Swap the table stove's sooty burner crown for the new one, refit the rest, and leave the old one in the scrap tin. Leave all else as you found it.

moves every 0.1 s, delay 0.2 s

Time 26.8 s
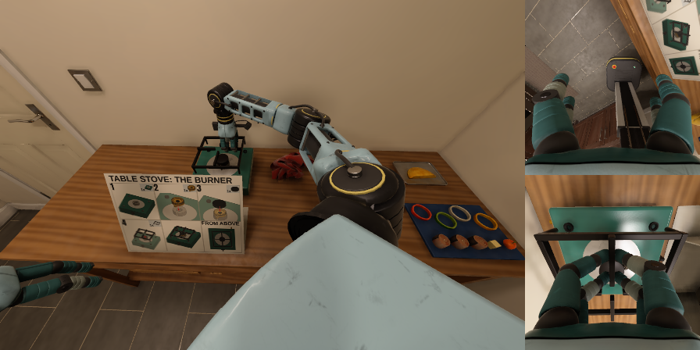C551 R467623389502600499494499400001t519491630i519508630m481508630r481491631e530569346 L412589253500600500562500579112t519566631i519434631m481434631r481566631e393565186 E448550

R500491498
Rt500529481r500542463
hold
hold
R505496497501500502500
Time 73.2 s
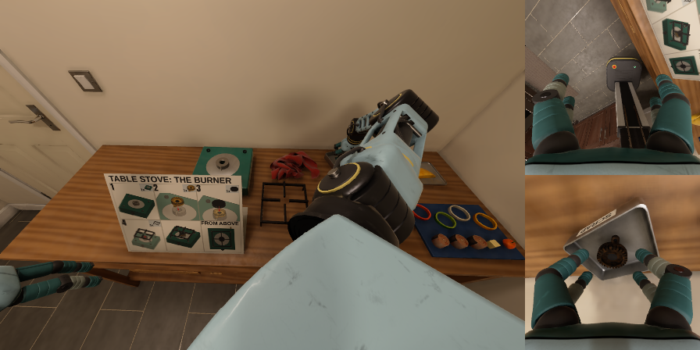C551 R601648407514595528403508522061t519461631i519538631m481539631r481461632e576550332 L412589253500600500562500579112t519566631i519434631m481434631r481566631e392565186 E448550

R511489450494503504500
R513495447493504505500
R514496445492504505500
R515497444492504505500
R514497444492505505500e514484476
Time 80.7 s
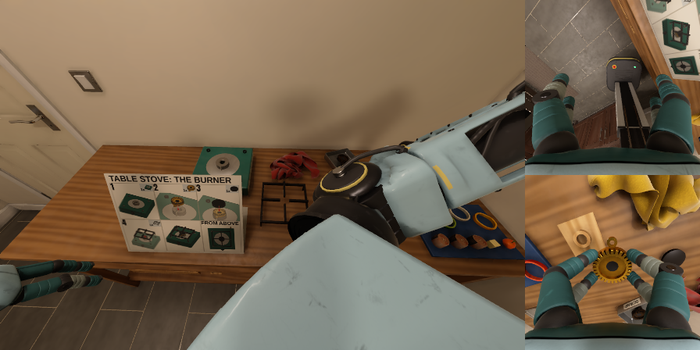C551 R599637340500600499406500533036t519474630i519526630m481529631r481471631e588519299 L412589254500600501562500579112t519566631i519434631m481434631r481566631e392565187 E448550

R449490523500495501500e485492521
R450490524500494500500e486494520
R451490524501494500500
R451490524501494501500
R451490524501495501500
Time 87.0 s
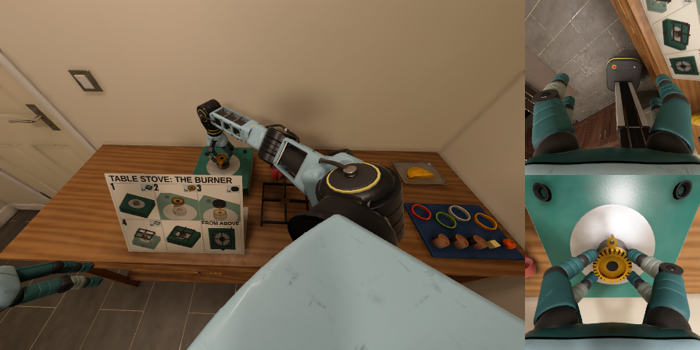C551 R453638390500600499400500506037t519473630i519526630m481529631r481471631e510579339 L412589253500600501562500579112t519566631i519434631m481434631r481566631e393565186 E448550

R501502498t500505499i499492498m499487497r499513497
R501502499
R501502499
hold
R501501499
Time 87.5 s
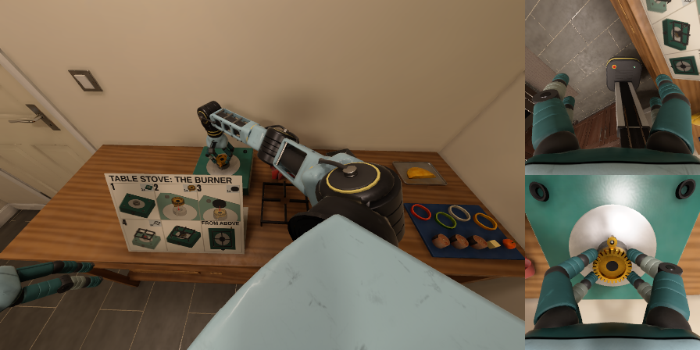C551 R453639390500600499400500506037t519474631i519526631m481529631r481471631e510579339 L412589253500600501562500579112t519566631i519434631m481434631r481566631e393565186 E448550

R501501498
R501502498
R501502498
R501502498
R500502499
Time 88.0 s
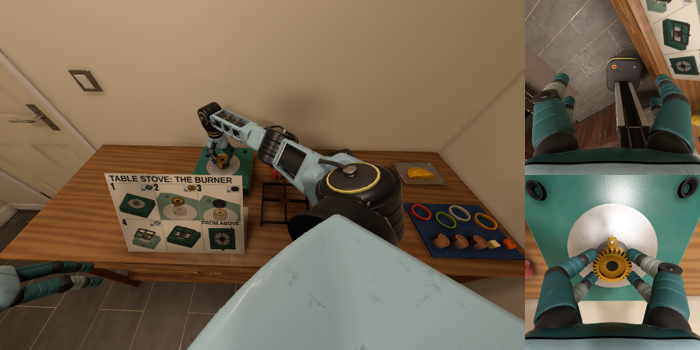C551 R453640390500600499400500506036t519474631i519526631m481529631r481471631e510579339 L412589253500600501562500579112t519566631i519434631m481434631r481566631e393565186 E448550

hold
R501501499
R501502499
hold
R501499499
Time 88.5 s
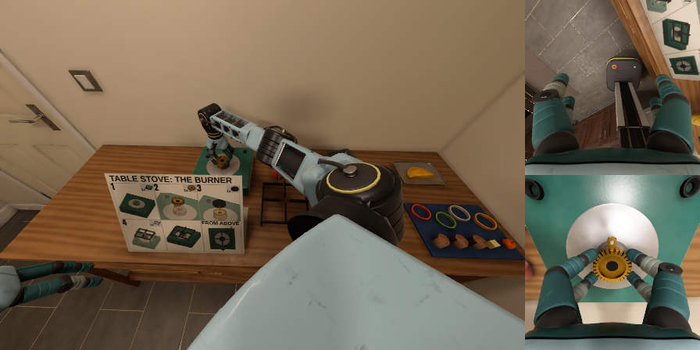C551 R453641390500600499400500506036t519474631i519526631m481529631r481471631e509579339 L412589253500600501562500579112t519566631i519434631m481434631r481566631e392565186 E448550

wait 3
R501499498
hold
Rt500503499i499494499m499491498r499510498
Rt500501500i500498500m500497500r500503500
Rt500499500i500501500m500501500r500499500
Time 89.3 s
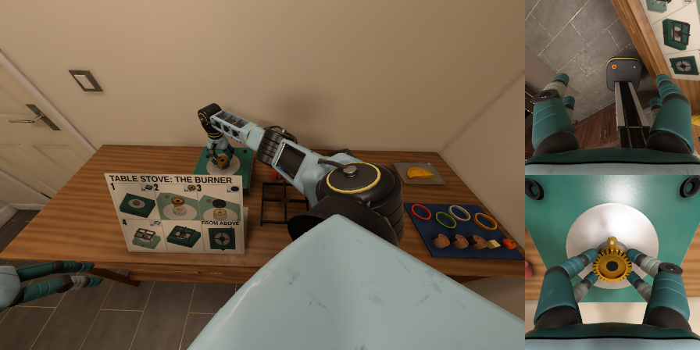C551 R453641390500600499400500506037t519473631i519527631m481529631r481470631e509579338 L412589253500600501562500579112t519566631i519434631m481434631r481566631e392565186 E448550

Rt500497500i500503500m500503500r500497500
Rt500495500i500505500m500505500r500495500
Rt500486500i500514500m500512500r500488500
Rt499489500i500512500m500509500r500491500
Ri500508500r500495500
Rm500501500
hold
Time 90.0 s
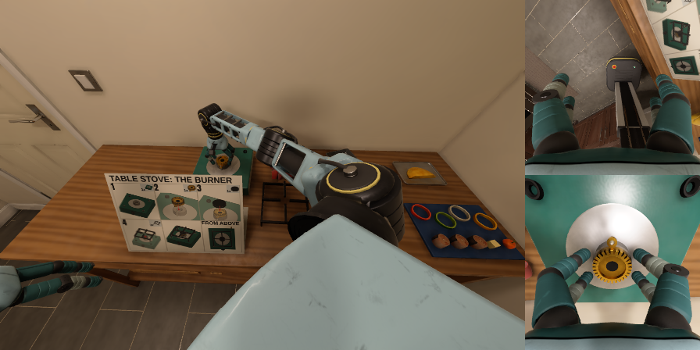C551 R453641390500600499400500506062t519460631i519539631m481539631r481460631e509579338 L412589253500600501562500579112t519566631i519434631m481434631r481566631e393565186 E448550

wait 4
R501494498
R501487498
R502475498
R504467498
R513466496500499500500
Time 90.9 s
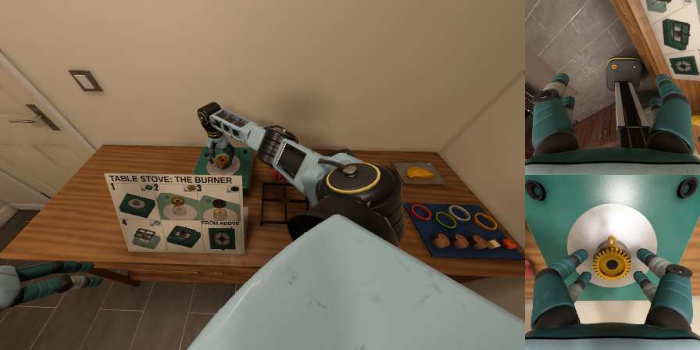C551 R453639390500600499400500506064t518460631i519540631m481540631r481459631e510579339 L412589253500600501562500579112t519566631i519434631m481434631r481566631e393565186 E448550

R525472493
R540482490500498500500
R552491487500497500500
R559496486499497500500
R561499485499496500500
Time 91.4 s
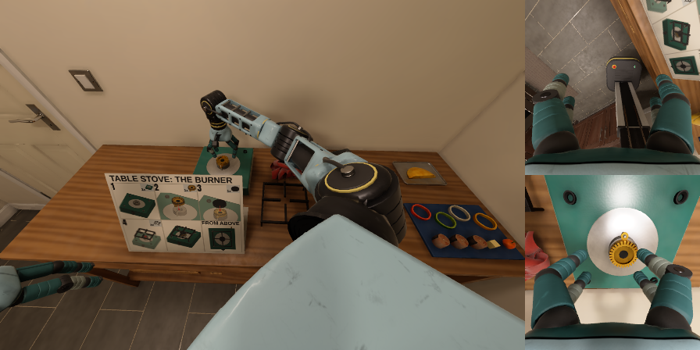C551 R461629389499600500400499505064t518460631i519540631m481540631r481459631e520579342 L412589253500600501562499579112t519566631i519434631m481434631r481566631e393565186 E448550

R560499486
R559499486499496499500
R559499487499496499500
R560499488
R560499487499497500500
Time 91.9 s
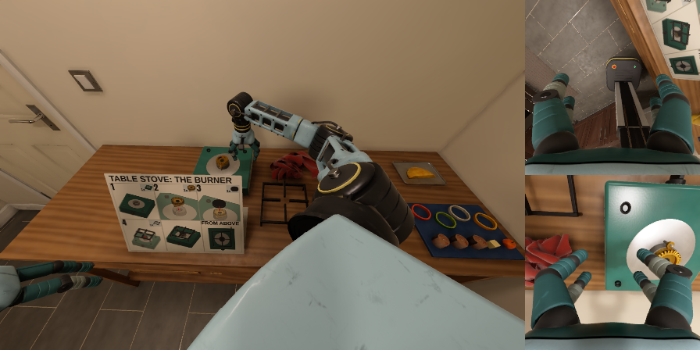C551 R483628384499600500400499500064t518460631i519540631m481540631r481459631e545579342 L412589253500600501562500579112t519566631i519434631m481434631r481566631e392565186 E448550

R560500486499497500500
R558502484
R557504483
R556506483499500499500
R556508484499502499500
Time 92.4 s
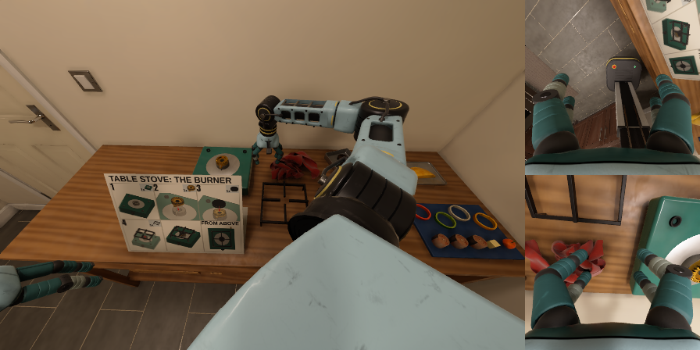C551 R506629379499600500400499496064t518460631i519540631m481540631r481459631e567559338 L412589253500600501562500579112t519566631i519434631m481434631r481566631e392565186 E448550

R557510485499503500500
R559511485499504500500
R558511484
R557511483500503500500
R556511483500503500500
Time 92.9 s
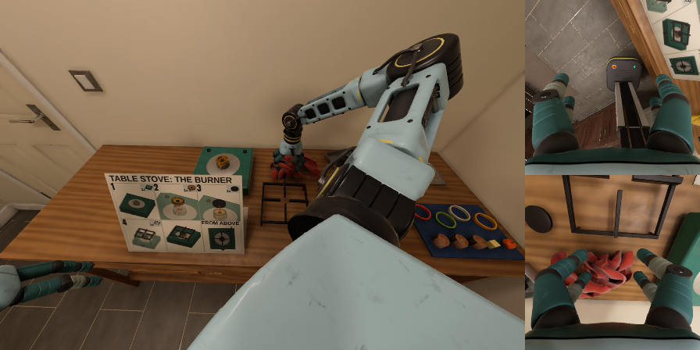C551 R528633374499600499400499498064t518460631i519540631m481540631r481459631e570531333 L412589253500600501562500579112t519566631i519434631m481434631r481566631e392565186 E448550

R556511484500504499500
R557511484500504499500
R557511484
R557511484500503499500
R554513484500503499500
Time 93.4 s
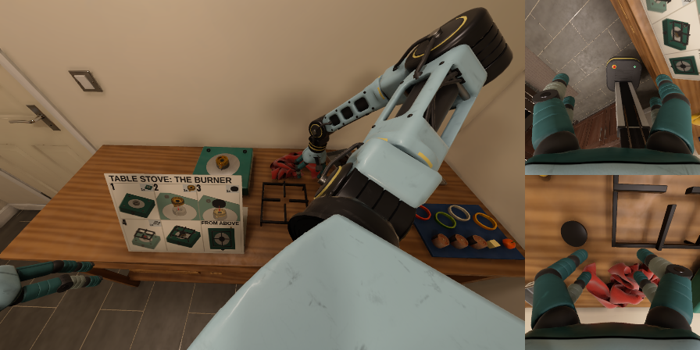C551 R549638368499600500400499502064t518460631i519540631m481540631r481459631e573524327 L412589253500600501562500579112t519566631i519434631m481434631r481566631e392565186 E448550

R545521487
R533531490
R521538494500501500500
R512540496
R507534498
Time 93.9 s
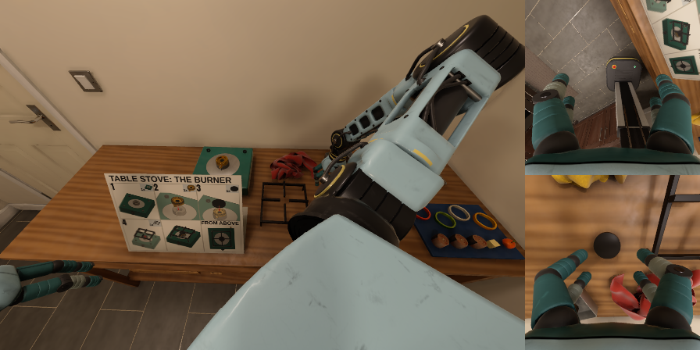C550 R568648363499600499400499505064t518460631i519540631m481540631r481459631e576527326 L412589254500600501562500579112t519566631i519434631m481434631r481566631e392565187 E448550

R504526497
R502515497
hold
hold
R500500499
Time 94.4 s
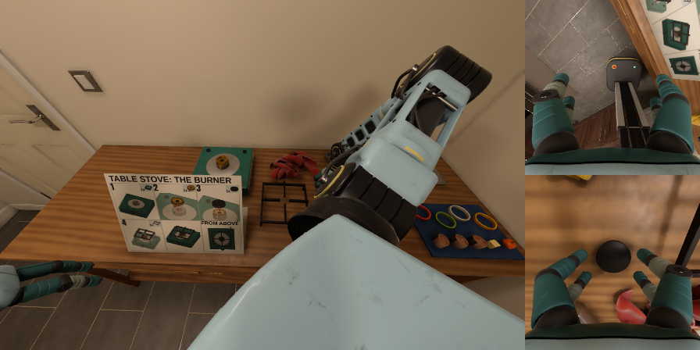C551 R569658363499600499400499506064t518460631i519540631m481540631r481459631e576534329 L412589253500600501562500579112t519566631i519434631m481434631r481566631e392565186 E448550

hold
hold
hold
hold
R500500499
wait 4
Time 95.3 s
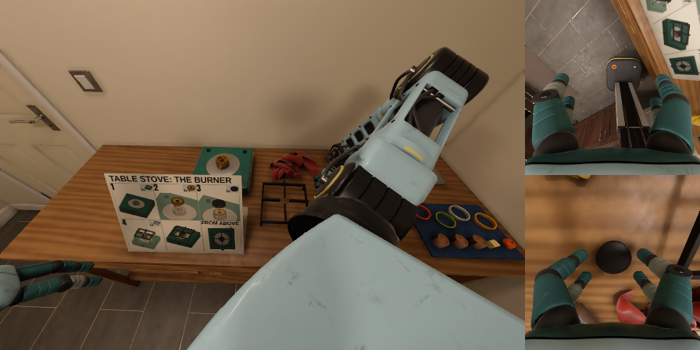C551 R569658363499600499400499506064t518460631i519540631m481540631r481459631e576535330 L412589253500600501562500579112t519566631i519434631m481434631r481566631e392565186 E448550

R500500499
R499501499
R499503498
R499505498
R499508498
R499509499
R500510499
R500509499
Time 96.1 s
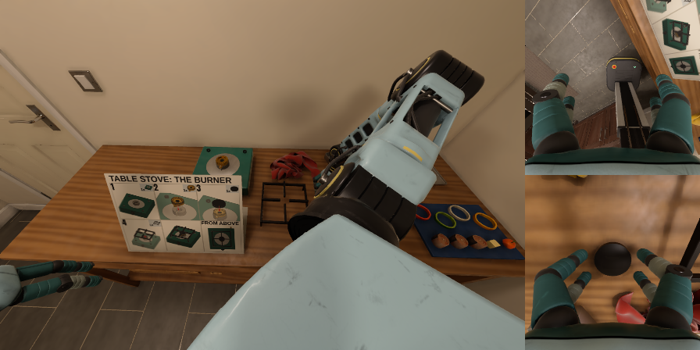C551 R569660363499600499400499506064t518460631i519540631m481540631r481459631e576536330 L412589253500600501562500579112t519566631i519434631m481434631r481566631e392565186 E448550

R501507499
R500505499
hold
hold
hold
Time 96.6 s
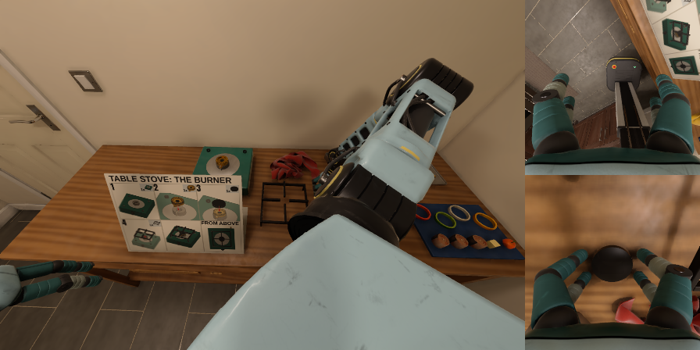C551 R569664363499600499400499506064t518460631i519540631m481540631r481459631e575539331 L412589253500600501562500579112t519566631i519434631m481434631r481566631e392565186 E448550

hold
Rt500512500i500488500m500488500r500512500
hold
Rt500511500i500489500m500489500r500511500
Rt500503500i500495499m500495499r500505499
Rt500505499i500491498m500491498r500508498
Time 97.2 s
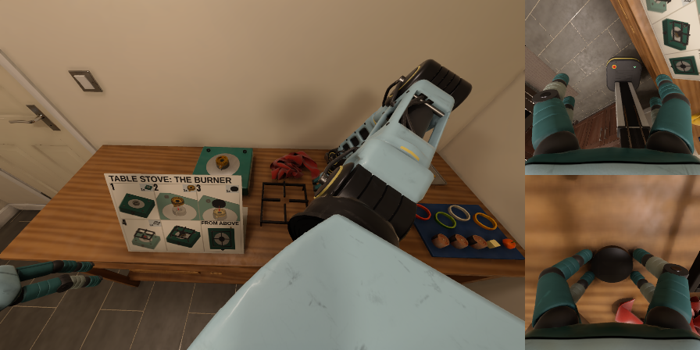C551 R569664363499600499400499506048t518468631i519533631m481532631r481467631e575540331 L412589253500600501562500579112t519566631i519434631m481434631r481566631e392565186 E448550

Rt500507499i500489498m500488498r500511498
Ri500490498m500489498r500510498
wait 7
R501494499500498500500
R501488499500497500500
R501478499500494500500e505484491
R500468498500491500500e506477487
R499457498500488500500e507470482
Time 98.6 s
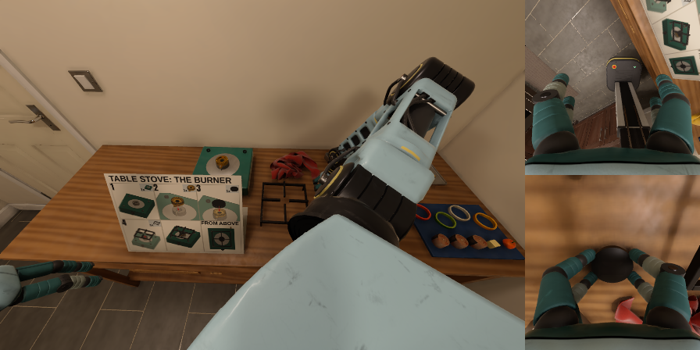C551 R569662363499600499400499503043t519470631i519530631m481530631r481470631e575537330 L412589253500600500562500579112t519566631i519434631m481434631r481566631e392565186 E448550

R497451499500486500500
R488454501500484500500
R477462504500483500500
R465471506500482500500
R456478509500481500500
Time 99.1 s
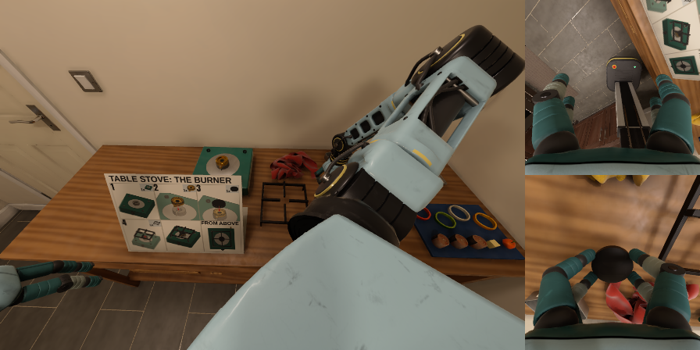C551 R567647363500600500401500487043t519470631i519530631m481530631r481470631e577527325 L412589253500600501562500579112t519566631i519434631m481434631r481566631e392566186 E448550

R451482510500480500500
R449484511500480500500
R449485511500480501500e497510509
R449484511500480501500
R449484511500480501500
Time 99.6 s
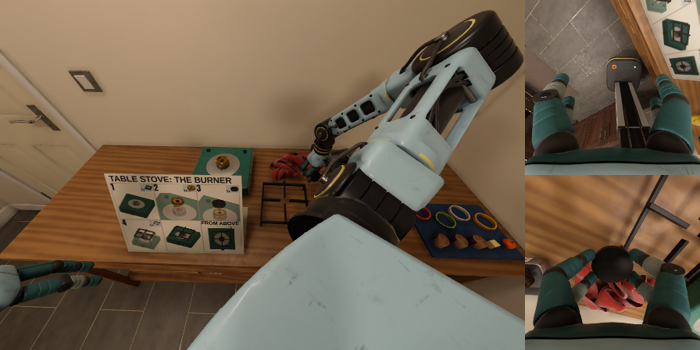C551 R550639367501600499408500462043t519470631i519530631m481530631r481470631e575524325 L412589253500600500562500579112t519566631i519434631m481434631r481566631e392565186 E448550

R448485510500481501500
R448486510500481501500
R448486510500481500500
R448485510501480500500
R448485510501480500500
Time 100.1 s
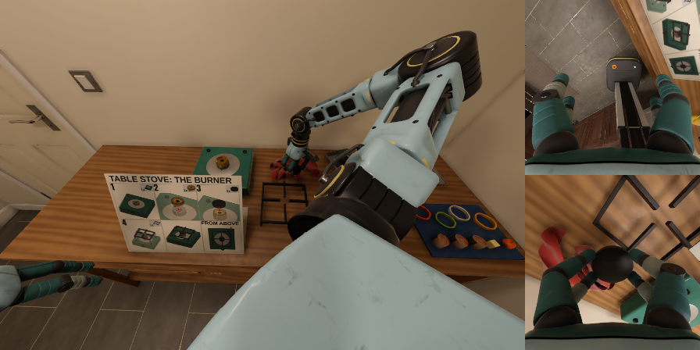C551 R528633372500600499423499437043t519470631i519530631m481530631r481470631e573532331 L412589253500600501562500579112t519566631i519434631m481434631r481566631e392566186 E448550

R448487511501481501500
R447489511500481501500
R447492512500482501500
R448495512500483501500
R448498512501484501500
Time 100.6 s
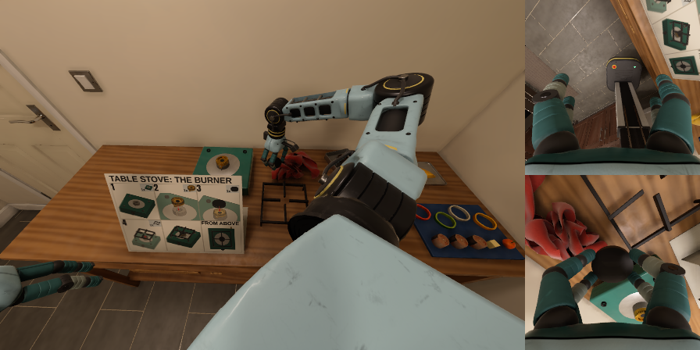C551 R510629377501600499440499420043t519470631i519530631m481530631r481470631e570546336 L412589253500600501562500579112t519566631i519434631m481434631r481566631e392566186 E448550

R448500512501484500500
R447499511501483500500
R447499510501483500500
R447498510501483500500
R447497511502483500500
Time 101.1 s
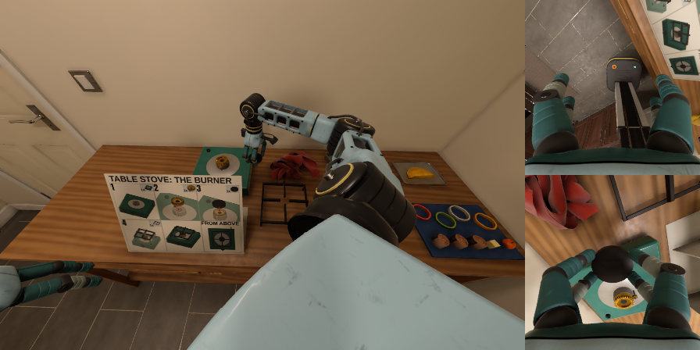C551 R488628383500600498461498408043t519470631i519530631m481530631r481470631e552575341 L412589253500600501562500579112t519566631i519434631m481434631r481566631e392565186 E448550

R446497512502483500500
R445497512502483500500
R445499511502483500500
R448501511502484501500
R456508509502488501500
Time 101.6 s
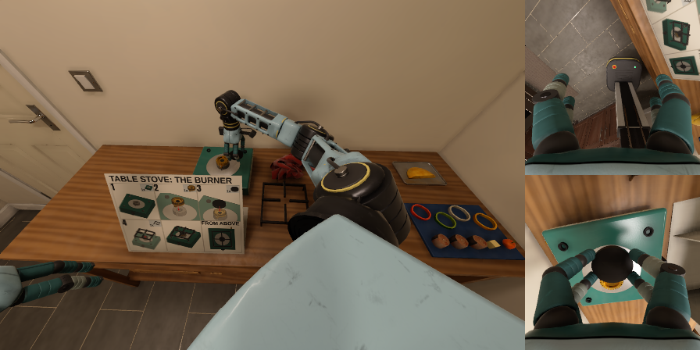C551 R469628387501600498481498402043t519470631i519530631m481530631r481470631e533579343 L412589253500600501562500579112t519566631i519434631m481434631r481566631e392565186 E448550

R465515507
R478518504502496500500
R488516502
R496511501
hold
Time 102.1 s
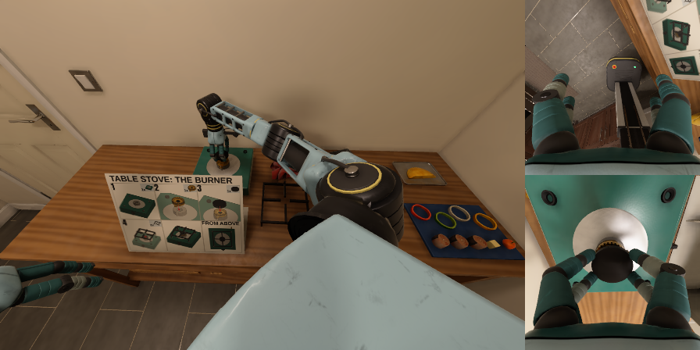C551 R454633390501600498494498400043t519470631i519530631m481530631r481470631e513577341 L412589253500600501562500579112t519566631i519434631m481434631r481566631e393565186 E448550

hold
hold
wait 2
R501499499
R502500499
R502501499
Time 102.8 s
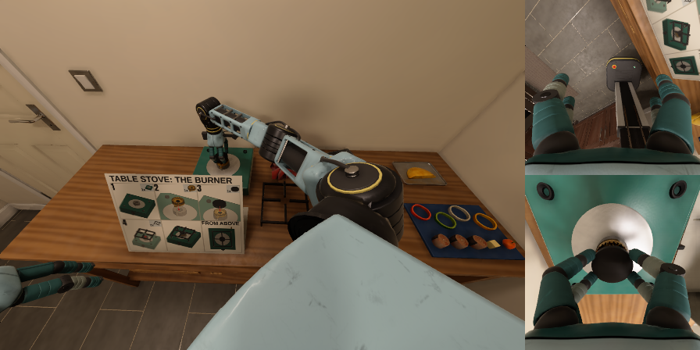C551 R454635391501600500494500400043t519470631i519530631m481530631r481470631e511577340 L412589253500600501562500579112t519566631i519434631m481434631r481566631e393565186 E448550

R502502499
hold
R501502498
hold
R500502498
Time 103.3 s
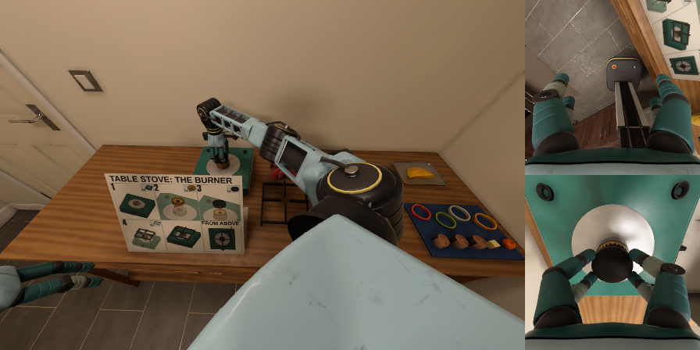C551 R454637391501600500494500400043t519470631i519530631m481530631r481470631e511577340 L412589253500600501562500579112t519566631i519434631m481434631r481566631e393565186 E448550

R500502498
R501502498
R501502498
R501502498
R501502498
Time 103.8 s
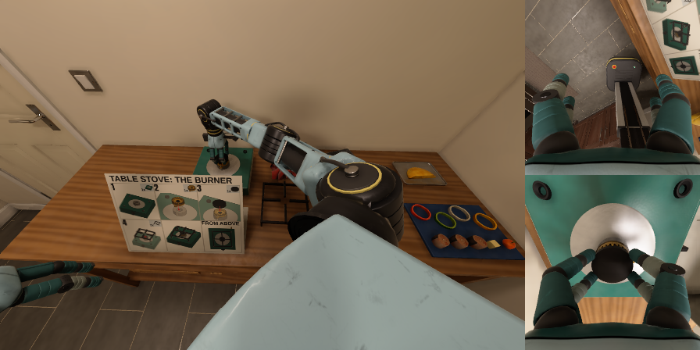C551 R454638391501600500494500400043t519470631i519530631m481530631r481470631e511578340 L412589253500600501562500579112t519566631i519434631m481434631r481566631e393565186 E448550

R501502498
R501502498
R501502498
hold
R501502499
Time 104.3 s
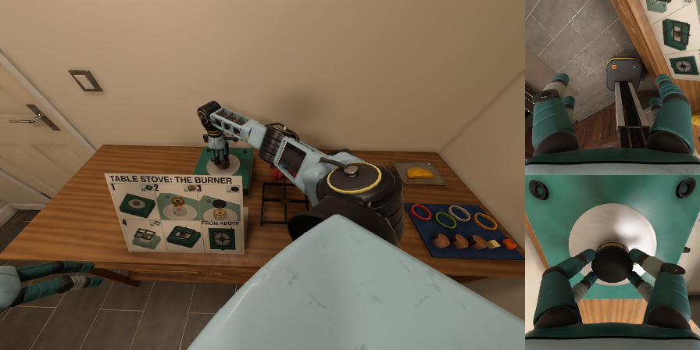C551 R454639391501600500494500400043t519470631i519530631m481530631r481470631e510578340 L412589253500600501562500579112t519566631i519434631m481434631r481566631e393565186 E448550

R501498499
hold
hold
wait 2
R501499498
Rt500504499i500494499m500493499r500506499
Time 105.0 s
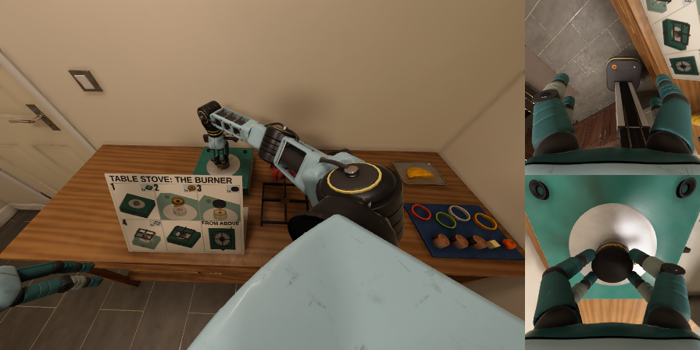C551 R454639391501600500494500400043t519470631i519529631m481530631r481470631e510578340 L412589253500600501562500579112t519566631i519434631m481434631r481566631e393565186 E448550

Rt500501500i500499500m500498500r500501500
Rt500498500i500502500m500502500r500498500
Rt500497500i500504500m500504500r500497500
Rt500494500i500507500m500507500r500494500
Rt500492500i500508500m500508500r500492500
Rt500494500i500506500m500506500r500495500
Rm500503500
hold
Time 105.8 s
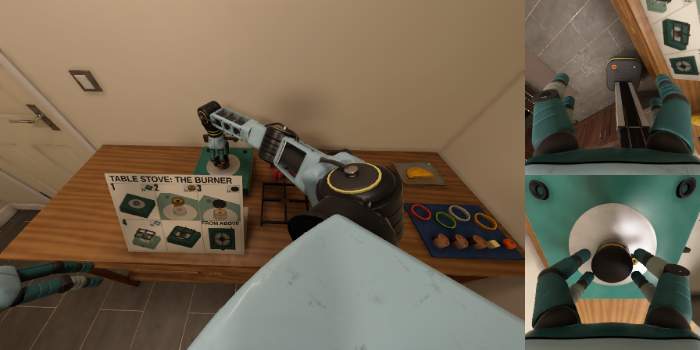C551 R454639391501600500494500400060t519461631i519538631m481538631r481462631e510578340 L412589253500600501562500579112t519566631i519434631m481434631r481566631e393565186 E448550

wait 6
R502499498
hold
hold
hold
R501494498
R501487498
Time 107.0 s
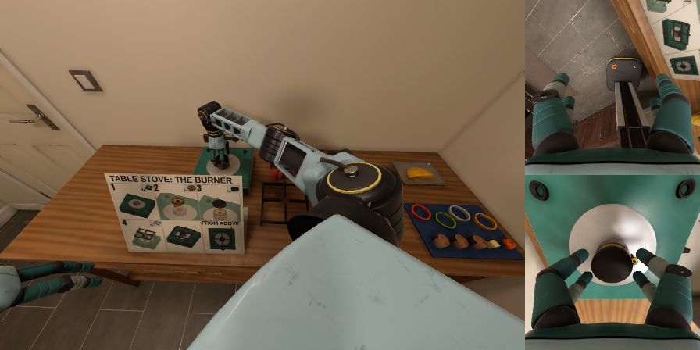C551 R454639391501600500494500400062t519461631i519539631m481539631r481461631e511578340 L412589253500600501562500579112t519566631i519434631m481434631r481566631e392565186 E448550

R502477499
R505470498
R515471495
R526477491
R539486488
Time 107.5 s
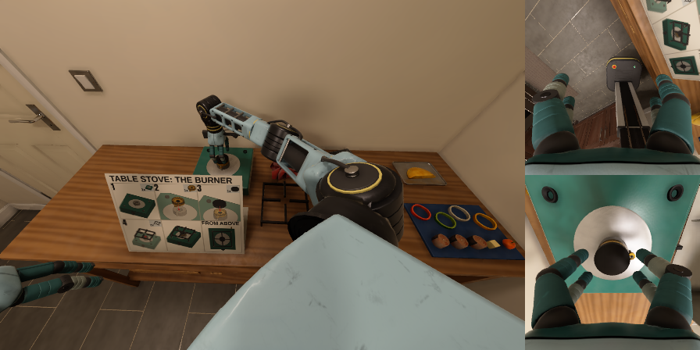C551 R455631391501600500494500400062t519461631i519539631m481539631r481461631e514576341 L412589253500600501562500579112t519566631i519434631m481434631r481566631e393565186 E448550

R548493485
R553496483
R555498482
R555499482
R556500482
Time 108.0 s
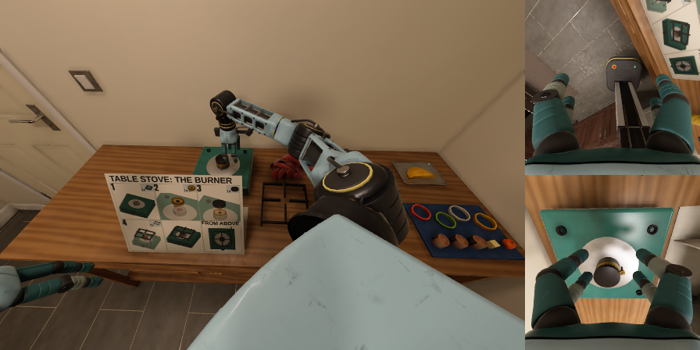C551 R472628386500600501494501400062t519461631i519539631m481539631r481461631e536578343 L412589253500600501562500579112t519566631i519434631m481434631r481566631e392565186 E448550

R556500481
R557499481
R557499481
R556500481
R552502477
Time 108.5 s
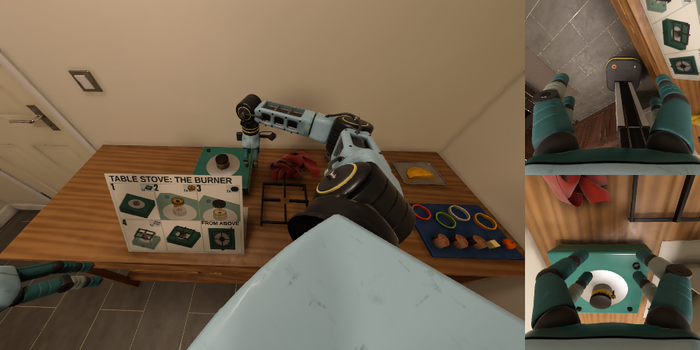C551 R491628380500600501494501400062t519461631i519539631m481539631r481461631e555572341 L412589253500600501562500579112t519566631i519434631m481434631r481566631e392566186 E448550

R547505471
R543508465
R541510461
R540511458
R540512457
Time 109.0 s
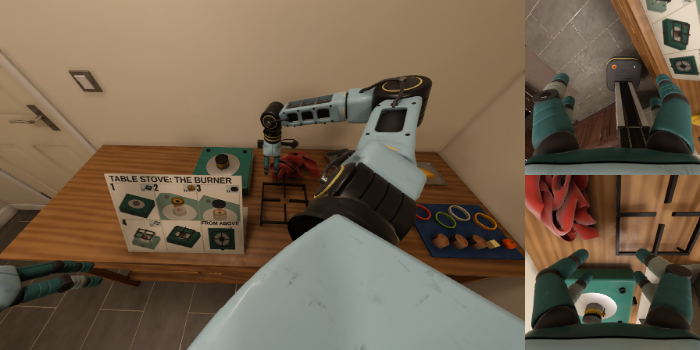C551 R511631369501600501495501400062t519461631i519539631m481539631r481461631e571542335 L412589253500600500562500579112t519566631i519434631m481434631r481566631e392566186 E448550

R540512457
R539513458
R538514459
R537516461
R530521468
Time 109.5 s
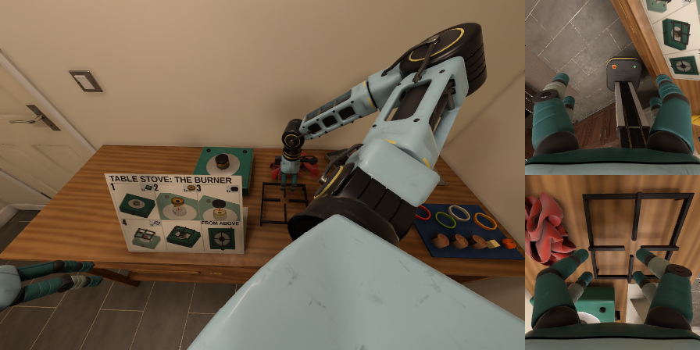C551 R525635355501600500495500400062t519461631i519539631m481539631r481461631e573528329 L412589253500600501562500579112t519566631i519434631m481434631r481566631e392566186 E448550

R523525476
R514525485499500500500
R508521491
R504513495
hold
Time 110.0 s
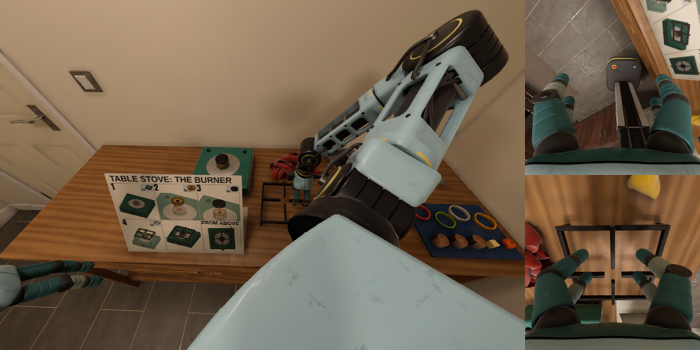C550 R535644345501600500494500400062t519461631i519539631m481539631r481461631e572524328 L412589254500600501562500579112t519566631i519434631m481434631r481566631e392566187 E448550

R501502498
hold
hold
hold
hold
hold
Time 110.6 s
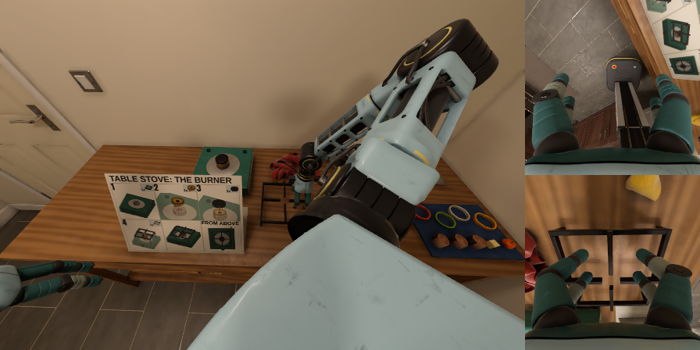C551 R535647344501600499494499400062t519461631i519539631m481539631r481461631e572527329 L412589253500600501562500579112t519566631i519434631m481434631r481566631e392566186 E448550

R500499499
R499499500
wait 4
R500501498t500512500i500488500m500488500r500512500
R501502498
R501505498t500512500i500488500m500488500r500512500
